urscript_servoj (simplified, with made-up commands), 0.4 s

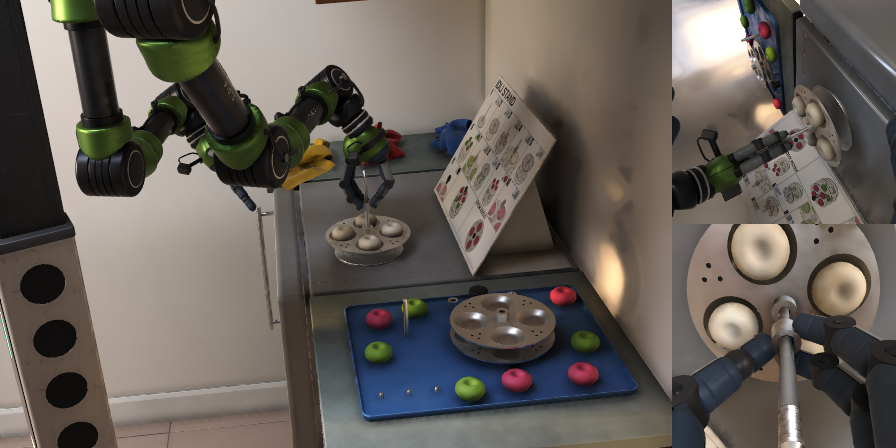R joints -43 30 66 -39 -92 -101, 541 123 961, -3 -1 -100, -77 64 2, 6, tips 0 -13 145, 12 14 147, -12 5 145. L joints 52 -9 107 34 -106 -136, 345 299 985, 18 -92 -35, 30 39 -87, 126, tips 0 75 145, 12 -74 147, -12 -74 147. Torso joints 747. Base. Camera -230 -1378 1704, 38 82 -42, 89 -45 -7
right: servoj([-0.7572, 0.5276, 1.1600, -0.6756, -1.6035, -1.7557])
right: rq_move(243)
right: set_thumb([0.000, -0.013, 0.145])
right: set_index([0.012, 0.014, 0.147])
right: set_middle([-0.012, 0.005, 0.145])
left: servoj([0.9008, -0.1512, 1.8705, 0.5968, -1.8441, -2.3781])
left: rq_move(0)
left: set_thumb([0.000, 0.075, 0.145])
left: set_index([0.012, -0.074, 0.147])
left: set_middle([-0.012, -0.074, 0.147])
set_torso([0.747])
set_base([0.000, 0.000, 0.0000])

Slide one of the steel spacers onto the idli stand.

right: servoj([-0.7570, 0.5285, 1.1254, -0.6753, -1.5762, -1.7345])
right: rq_move(255)
right: set_thumb([0.000, -0.009, 0.143])
right: set_index([0.012, 0.008, 0.145])
set_base([0.000, 0.000, 0.0001])
